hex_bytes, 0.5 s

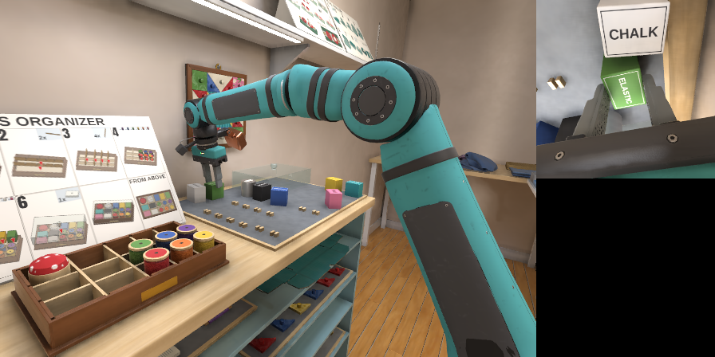R -166 225 888, 13 98 16, -78 0 62, 38. Camera 1136, 1 22 97, 100 -4 0

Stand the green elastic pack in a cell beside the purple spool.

7F868A51979785967BB3A
